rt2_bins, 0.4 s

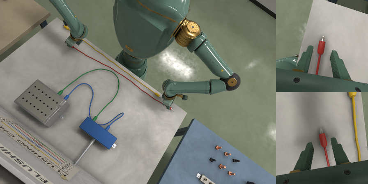R 325 -320 914, 4 -40 -92, -100 -9 -1, 38. L 265 422 915, -2 40 -92, 100 5 0, 38. Base. Camera 721 237 1921, -37 -3 -93, -56 80 20

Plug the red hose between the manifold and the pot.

0 128 127 124 128 128 128 166 128 129 123 128 128 130 166 128 128 128
